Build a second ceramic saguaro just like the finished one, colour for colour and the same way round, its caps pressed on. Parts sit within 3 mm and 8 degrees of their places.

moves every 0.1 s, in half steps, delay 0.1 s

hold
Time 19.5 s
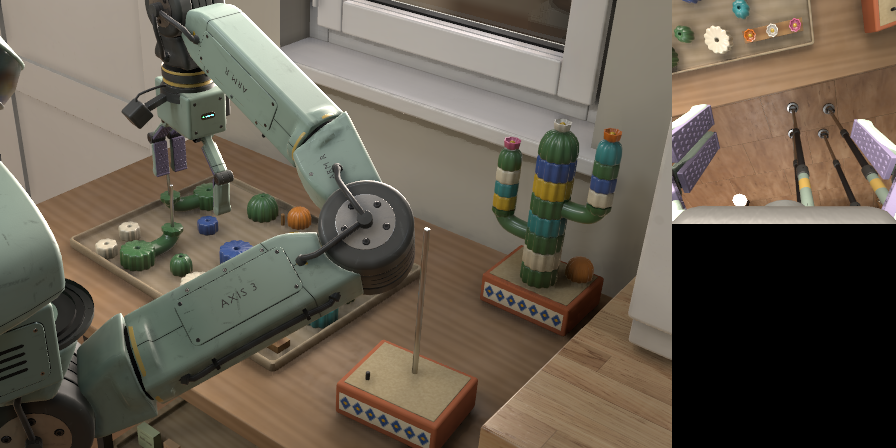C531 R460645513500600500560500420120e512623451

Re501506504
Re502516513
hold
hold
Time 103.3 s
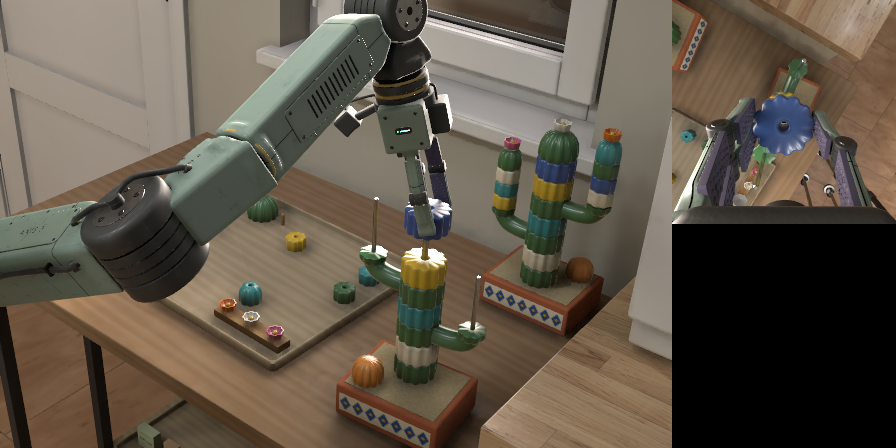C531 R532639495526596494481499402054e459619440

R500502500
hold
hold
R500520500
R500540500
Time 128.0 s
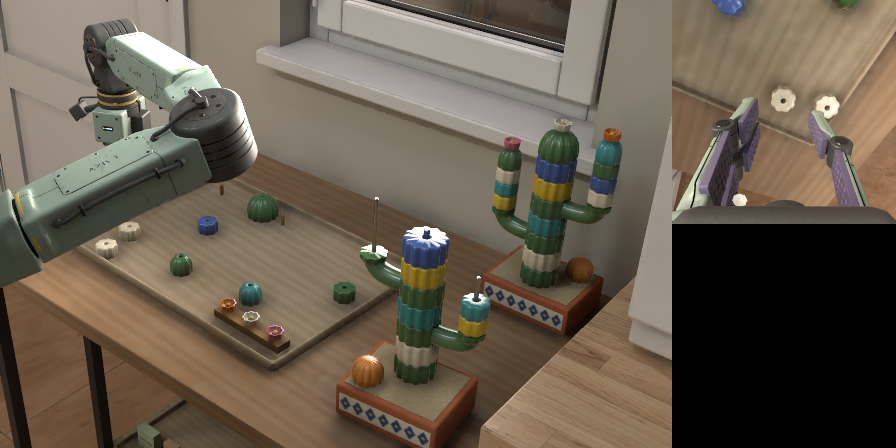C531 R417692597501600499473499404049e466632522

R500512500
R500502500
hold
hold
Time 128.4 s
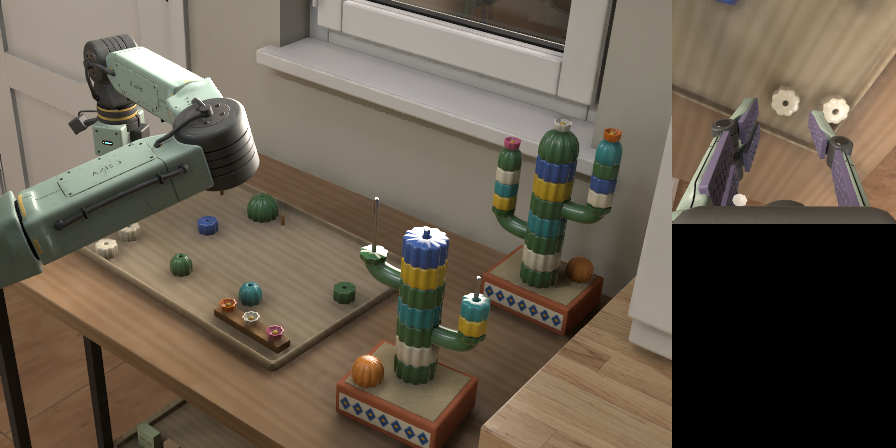C531 R417695597500600500474500404049e466632522

hold
R501516499500498500500
R501534496
R501546496
R503548497
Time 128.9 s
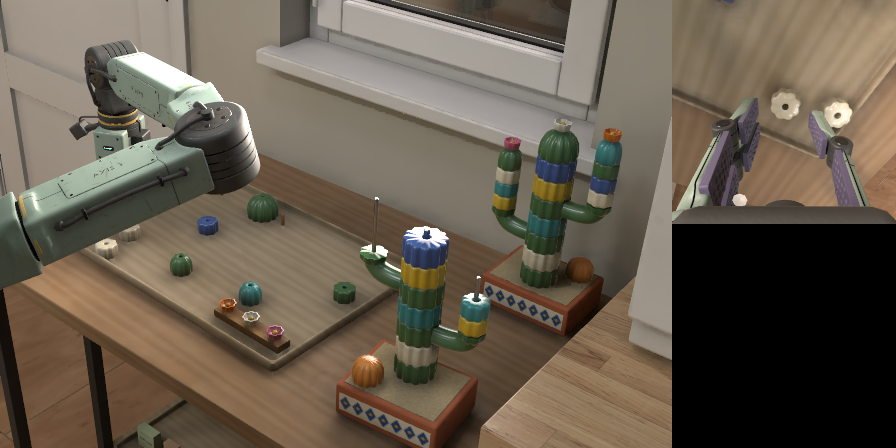C531 R417699597500600500475500403049e467635521

R501540499
R500528500500498500479
R500514500
R500506500500500500500
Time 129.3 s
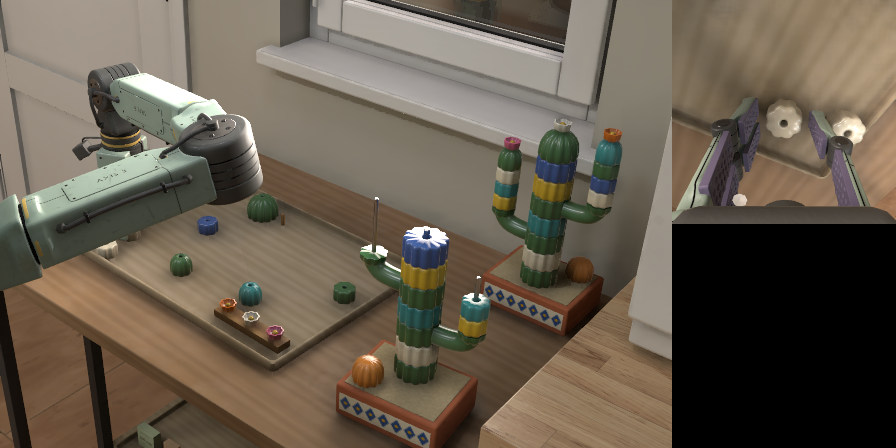C531 R417707597500600500475500403046e467638522

R500502500
hold
hold
hold
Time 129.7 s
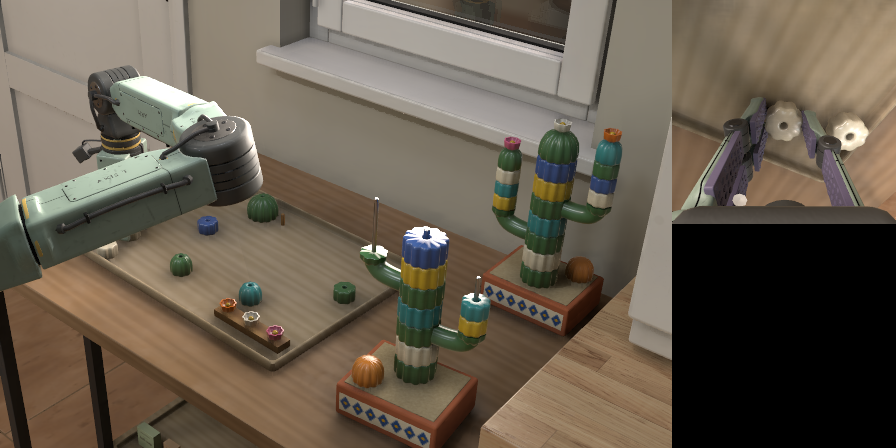C531 R418707597500600500475500403034e467638522

hold
R507482495
R517460491
R539444481
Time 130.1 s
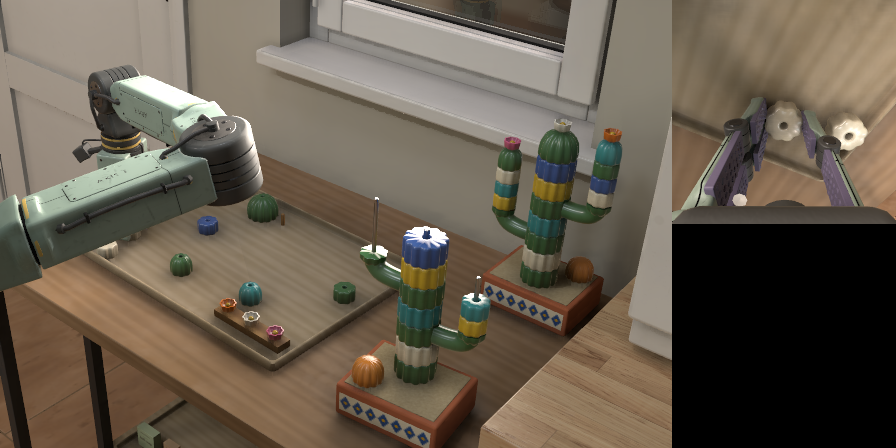C531 R419705596500600500475500403033e468636520

R558438471500498500500
R573438464500496500500
R580442459
R581450458499498499500
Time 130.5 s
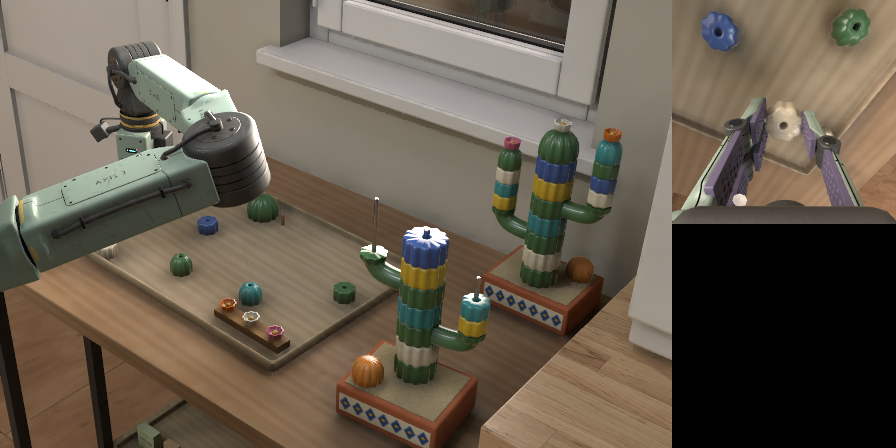C531 R431692590500600501477501403033e472631506

R588452456499496499500
R587456457
R588458456497498500500
R588460453499496499500
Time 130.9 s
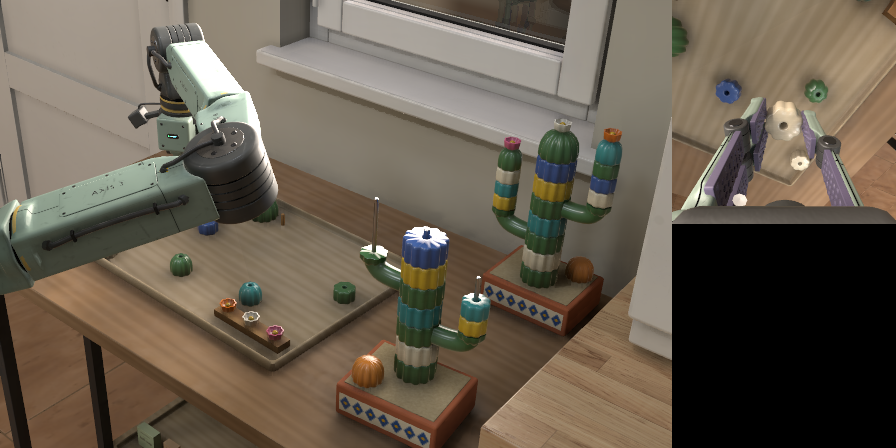C531 R450681580500600500479500402033e474629492

R587462454500496500500
R588460450
R585460450499498499500
R585460447499496499500
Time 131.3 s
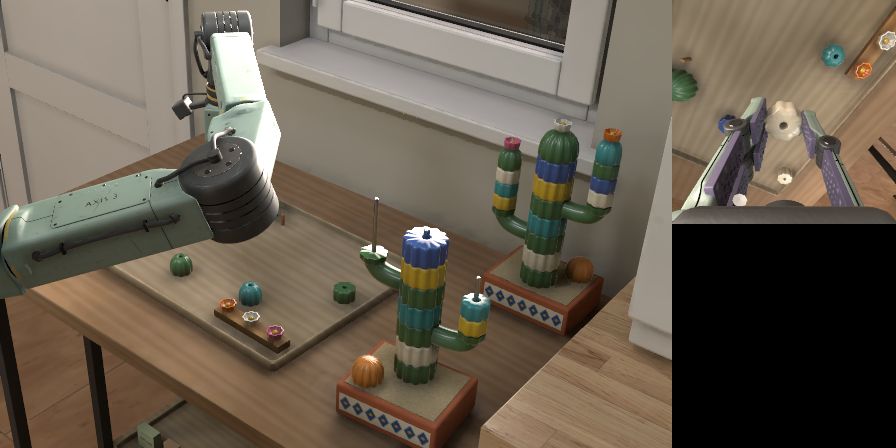C531 R469673570499600500481500402033e474628480

R585460445499496499500
R581462443499496499500
R580460441
R580458438500498500500
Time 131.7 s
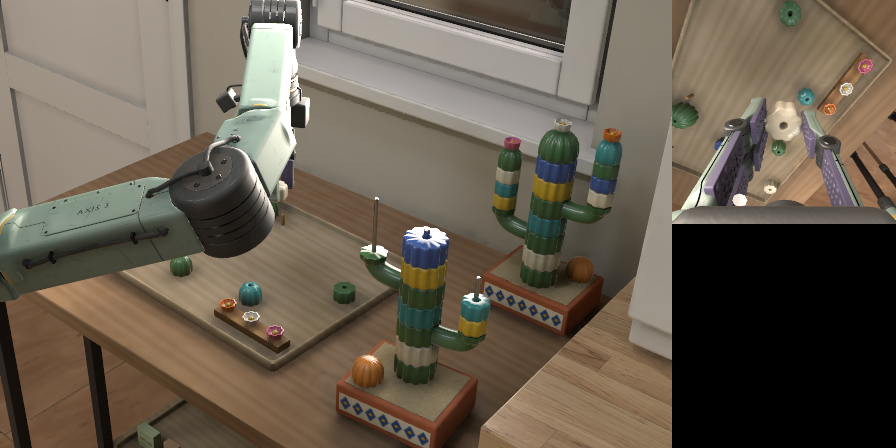C531 R485665560500600500484500401033e473627473

R576460437500496500500
R575460435499496499500
R573458431
R571460430499496499500
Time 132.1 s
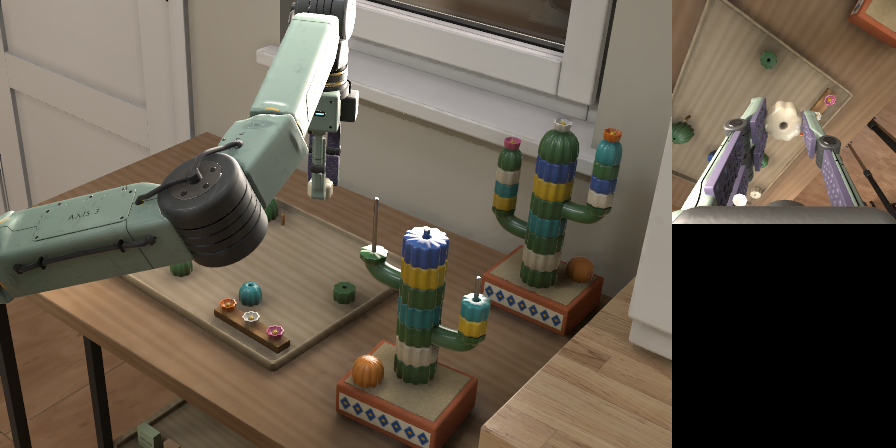C531 R502657546499600500486500401033e471625466

R570462428
R568460427499496499500
R564460426
R564462426499498499500
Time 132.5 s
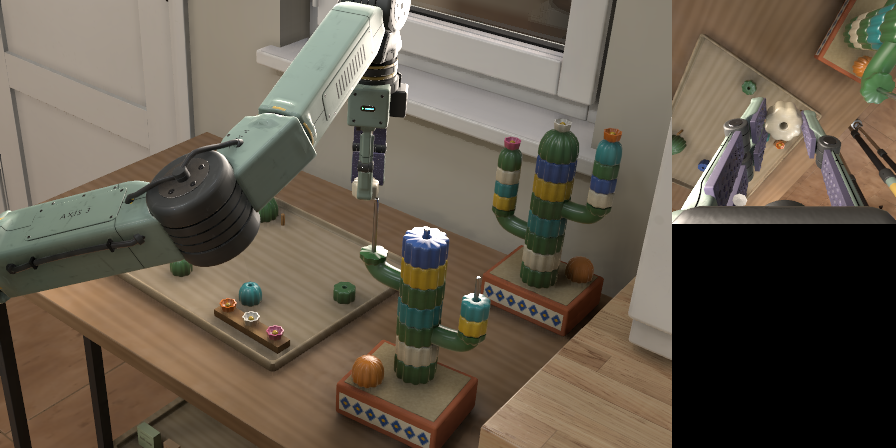C531 R519647528499600500489500401033e469621462

R563464425499496499500
R564466423
R565468422499498499500e490472518
R568476421499496499500e492472527
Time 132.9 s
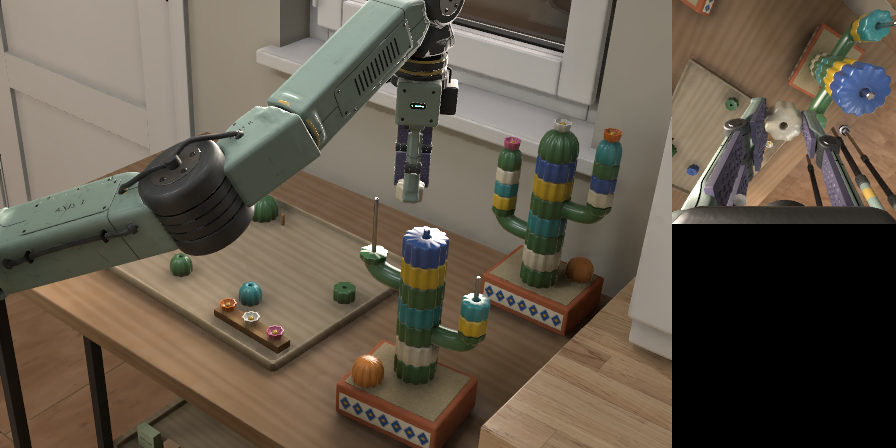C531 R531640513499600500491500400033e468619463

R567484423e498482538
R559500432500498497500e505496537
R545516447500498497500
R532530464
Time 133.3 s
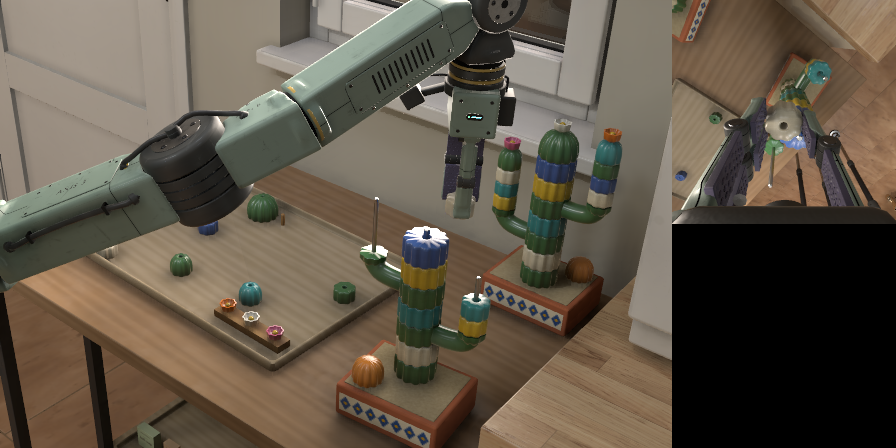C531 R545637496499600500493500400033e468615471

R519538482499498499500
R508528494
hold
hold
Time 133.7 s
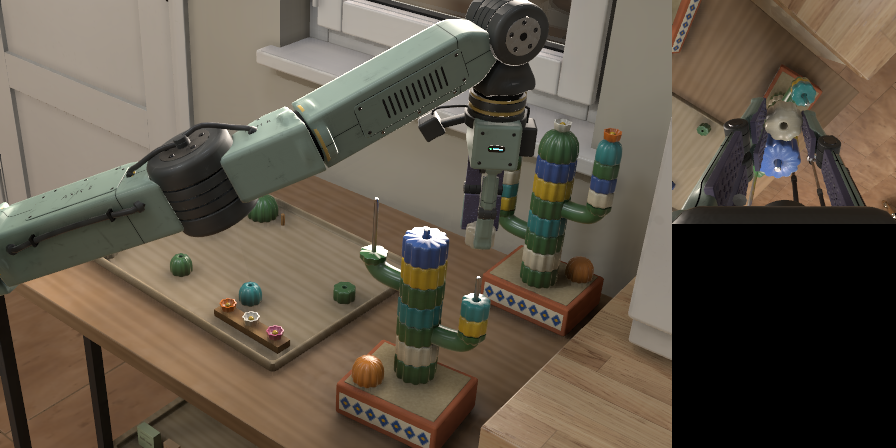C531 R549643492500600500494500400033e469618469

hold
R499510480
R498520463
R498528463
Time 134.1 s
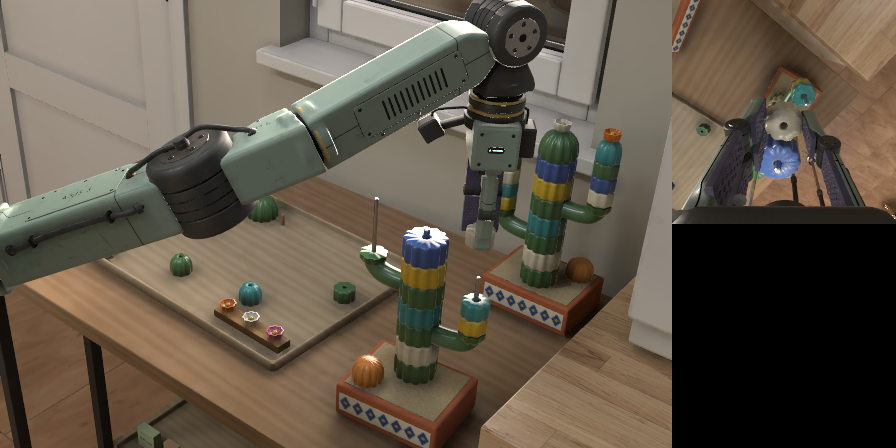C531 R548644489500600499494499400033e469619464

R499528475
R498522487
R498516496
R500514500
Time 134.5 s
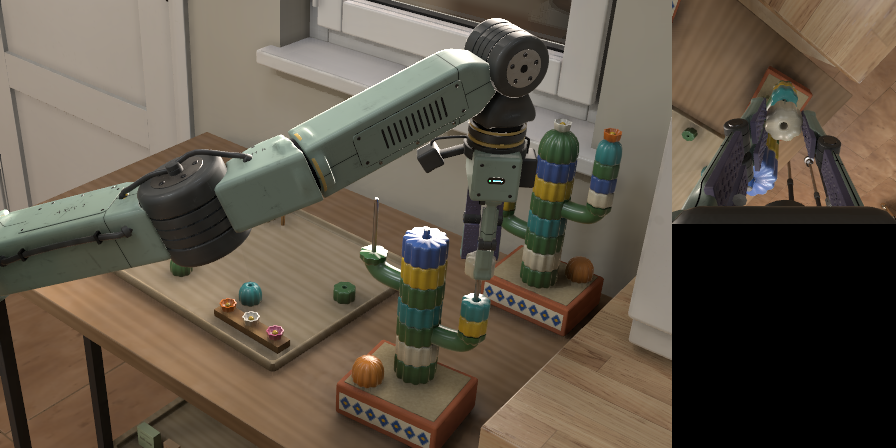C531 R548650485500600500494500400033e468621458

R500512500
R500508500
hold
hold
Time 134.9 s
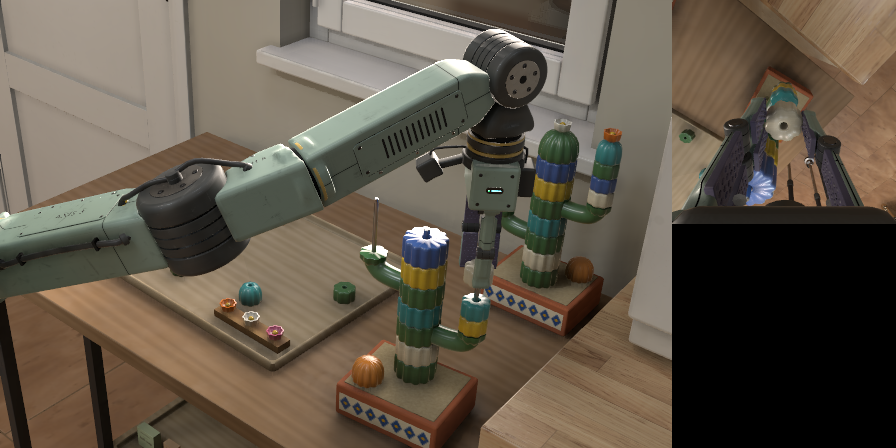C531 R548652484500600500494500400033e468622457

R500516500
R499530499
R500532497
R501526499500500500515
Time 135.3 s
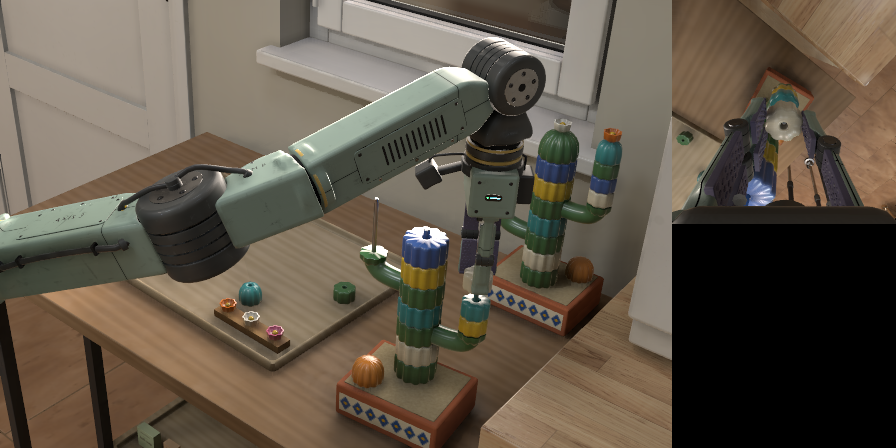C531 R548656484500600500494500400033e468625454

R500514500
hold
hold
hold
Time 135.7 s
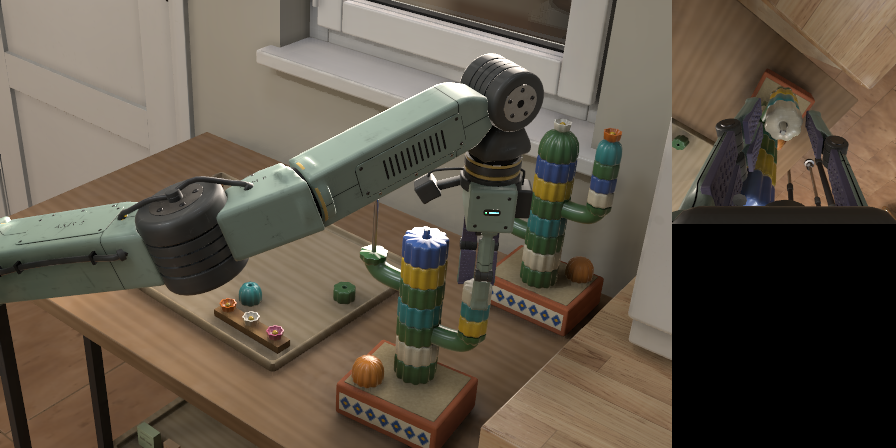C531 R548658484500600499494500400049e468625453

hold
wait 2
R499478501
R496454502
R489426509500494497500
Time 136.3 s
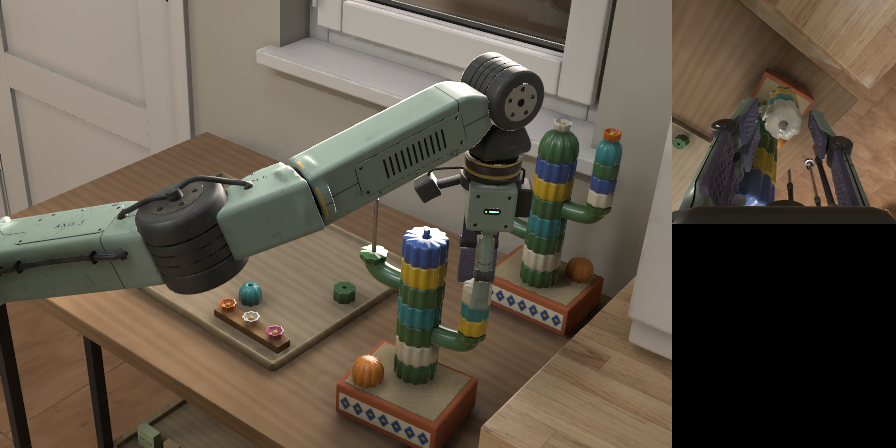C531 R548655484500600500494500400049e468623455

R479412514500490494500
R464414525500490492500
R449426535500490492500
R433446547500490492500e478486464
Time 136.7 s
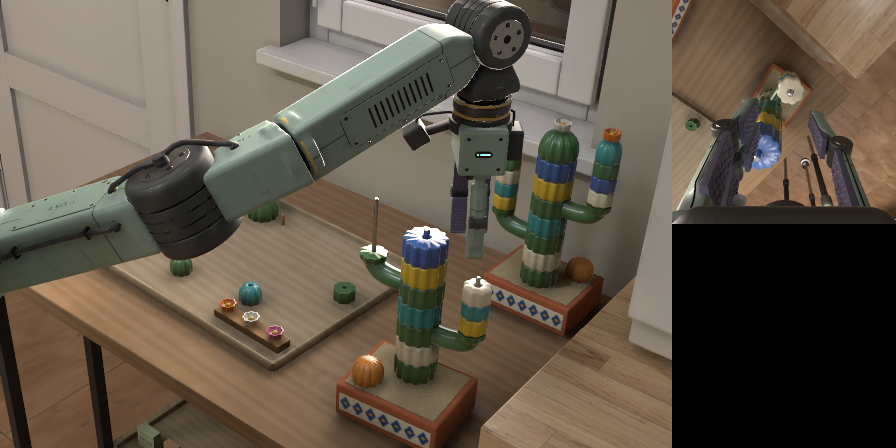C531 R542638489505600500501500400049e463614455

R421466555501488493500e486506458
R414486560501488493500e488512457
R411500563501488493500e487510461
R411512563503488494500
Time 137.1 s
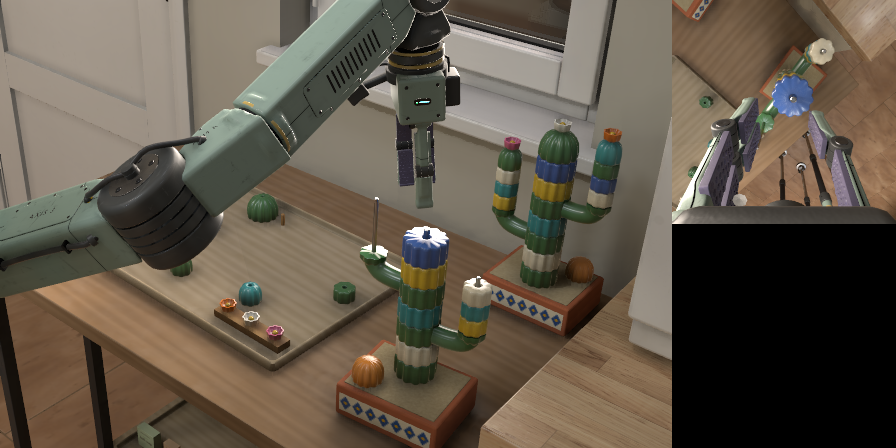C531 R525631501512599500509499400049e460615446

R411522563503488494500
R411530563503488494500
R414534563503488494500
R417536560503488494500
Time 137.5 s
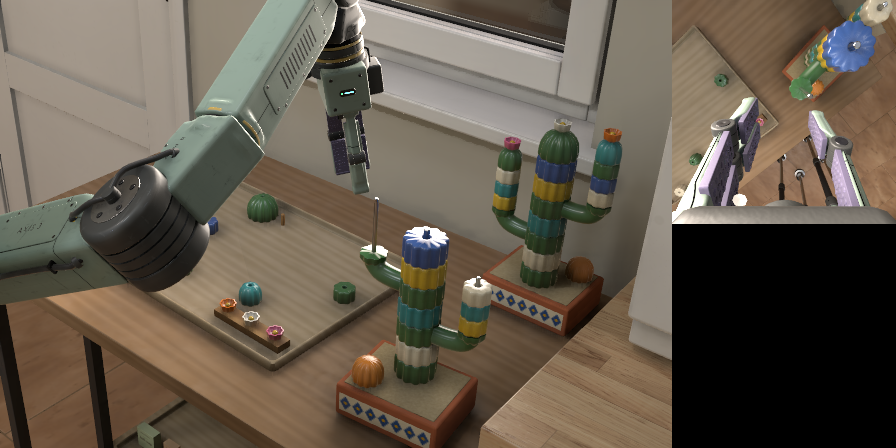C531 R506636514518598502518499402049e458618441

R417540560503488494500
R415544561504488496500
R415546561504488496500
R418548558503488494500
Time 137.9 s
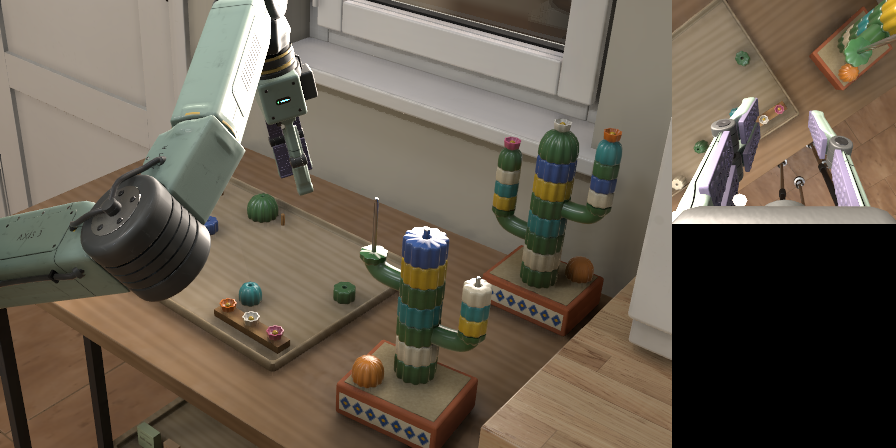C531 R488645527523597505527499404049e460619441

R419548557504488493500
R418550558505488494500
R420550559505488494500e523508540
R421548558504488496500e527508551
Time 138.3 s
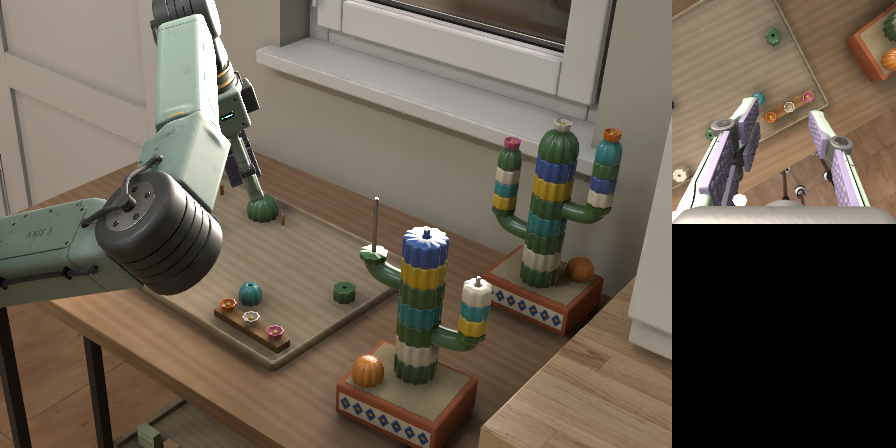C531 R470655539529595510535499406049e463620448

R418548558504488496500
R418548558504488493500
R418550558504488493500
R419550557505488494500e529516591
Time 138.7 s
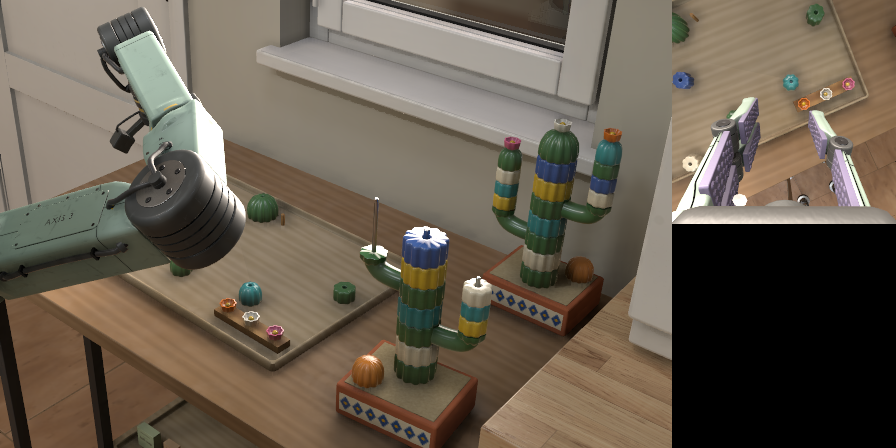C531 R453665551533593514543499410049e467617462

R418550558505486494500e529524602
R420548559505486494500
R421548558505488494500e506508610
R419548557505488494500e505526620
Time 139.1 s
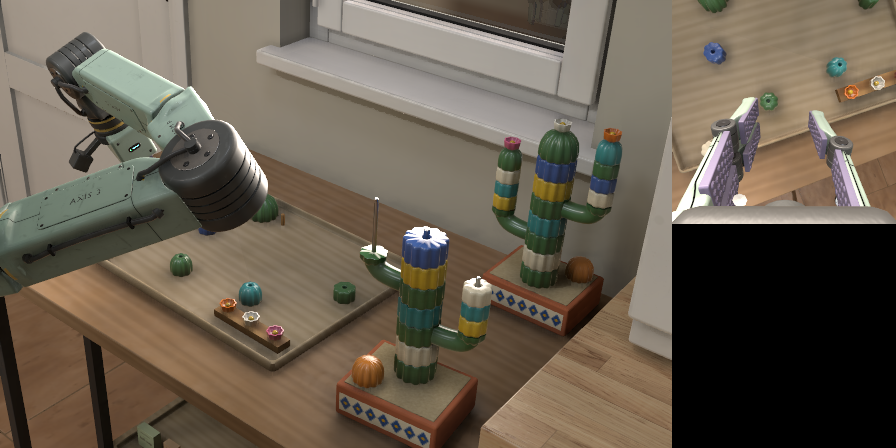C531 R437675563536591520550499414049e471619479

R421550555505488494500e494518621
R419550557505488494500e479504619
R425548553505488494500e469502609
R439544544505490494500
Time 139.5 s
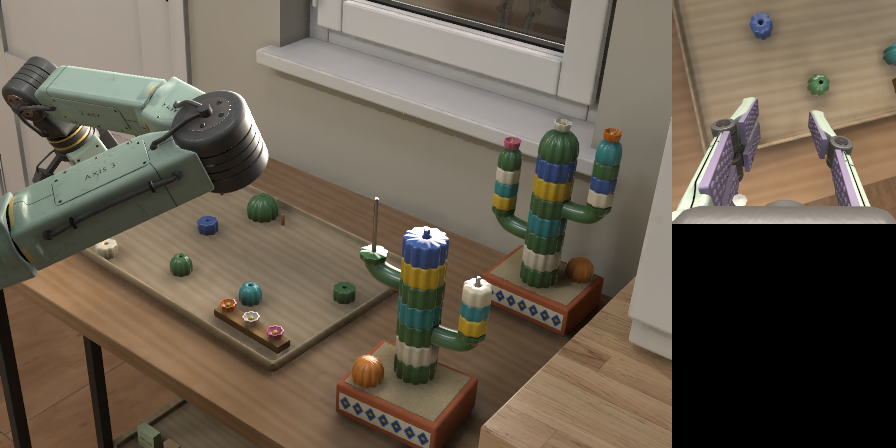C531 R418687576539588527558499419049e467622511

R454536534506492497500
R475518518
hold
hold
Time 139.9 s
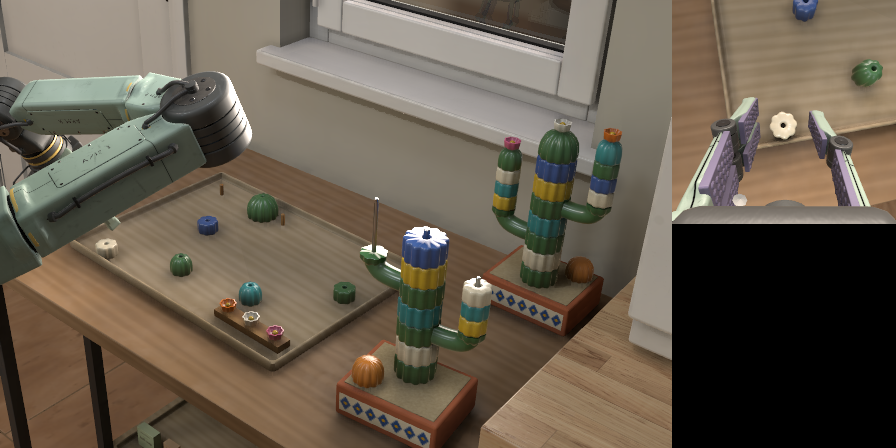C531 R410693582540587531561500421049e463623520

R501500499500498500500
hold
R500502500
R500516500
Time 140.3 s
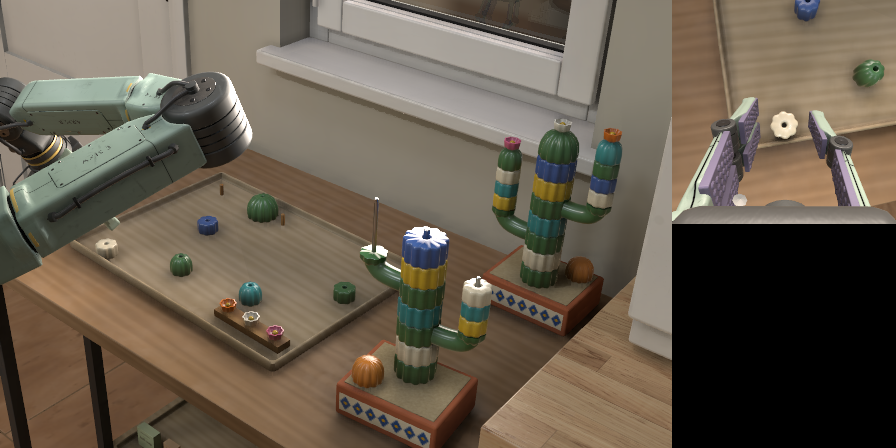C531 R410693582539587531562500422049e464623520

R500534500
R500546497500498500500
R499548499
R500538500
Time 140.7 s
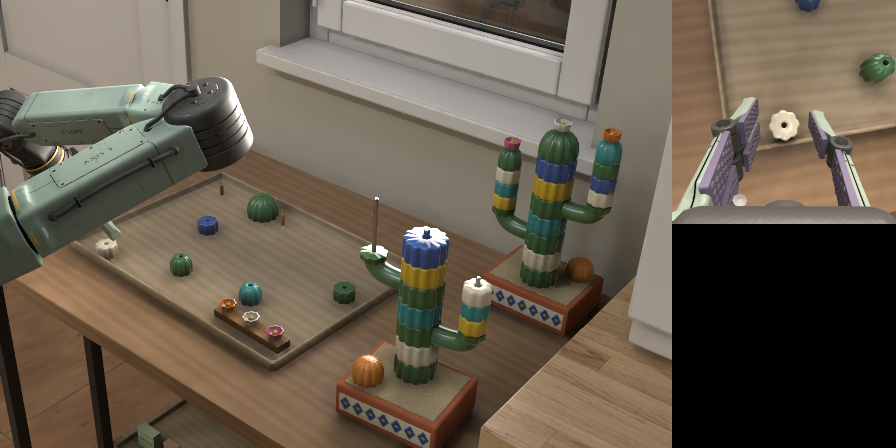C531 R410701582539587531563500422049e464627523

R500526500500500500479
R499516499
R500508500
hold
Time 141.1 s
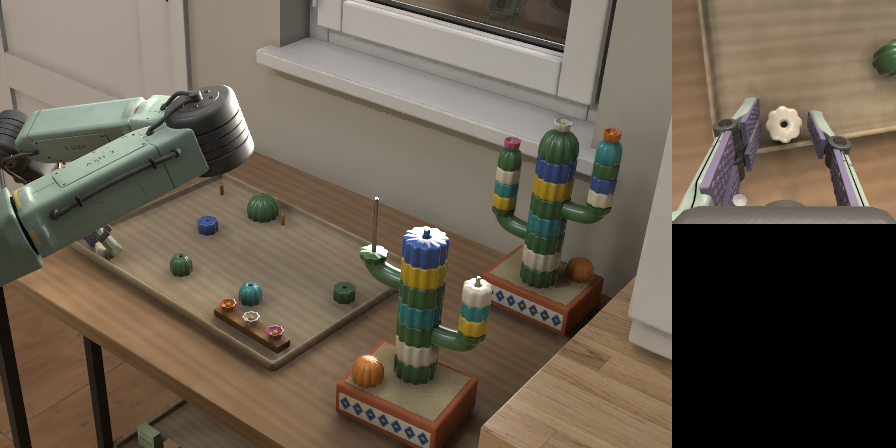C531 R410706582539586531563500422040e464629524

hold
hold
hold
hold
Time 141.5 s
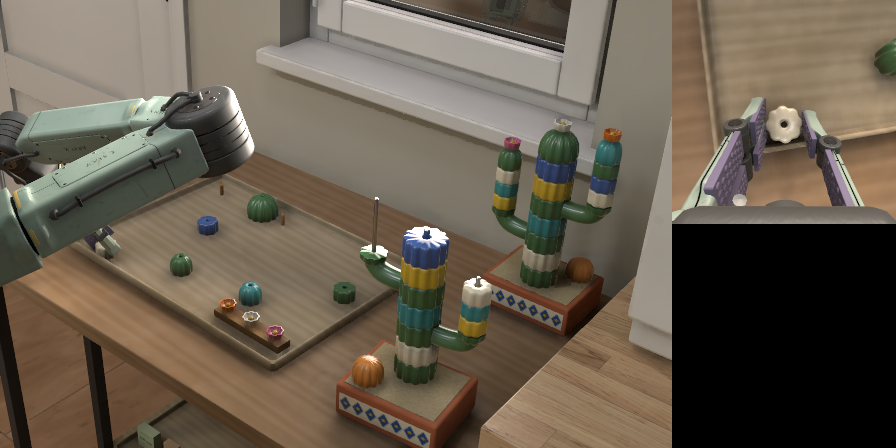C531 R410706582539586531563500422034e464629524

R508480494
R518458486
R535442473500504500500
R553436462500510500500e525476415
